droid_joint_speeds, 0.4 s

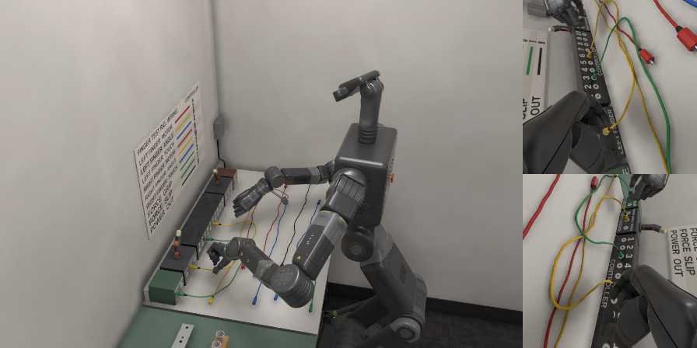R joints 23 24 -42 103 25 -52 -43, 493 -63 65, 61 -15 -78, 23 97 0, 7, tips 17 32 106, 18 63 108, 6 43 74, -10 40 66, -21 39 59. L joints 25 63 -52 112 32 -33 -22, 458 282 64, 55 29 -78, -41 91 5, 7, tips 17 -31 106, 18 -63 108, 7 -43 75, -10 -40 66, -22 -39 59. Torso joints 366. Base. Camera -180 1482 1296, 29 -80 -53, -94 -34 -1

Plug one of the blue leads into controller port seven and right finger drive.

[-0.52, -0.05, 0.30, 0.38, -0.81, -0.25, 0.57, 0.93, 0.000, 0.000, 0.000, 0.000, 0.000, 0.000, 0.000, 0.000, 0.000, 0.000, 0.000, 0.000, 0.000, 0.000, 0.000, -0.65, -0.15, 0.43, 0.38, -1.01, -0.64, 0.98, 0.92, 0.000, 0.000, 0.000, 0.000, 0.000, 0.000, 0.000, 0.000, 0.000, 0.000, 0.000, 0.000, 0.000, 0.000, 0.000, 0.001, -0.001, 0.000, 0.000]
